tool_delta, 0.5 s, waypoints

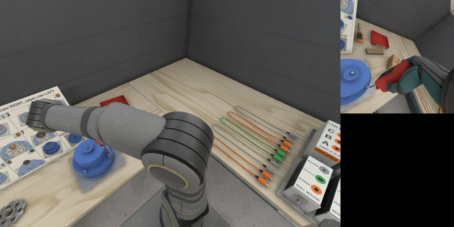R -260 431 336, 0 100 -1, 24 1 97, 36, tips 16 15 104, 20 63 105, 6 63 105. Base. Camera 669, 0 71 70, 100 0 0

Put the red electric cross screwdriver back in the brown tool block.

R488525465500500480485t502536487i499481495m499483494 B500500500
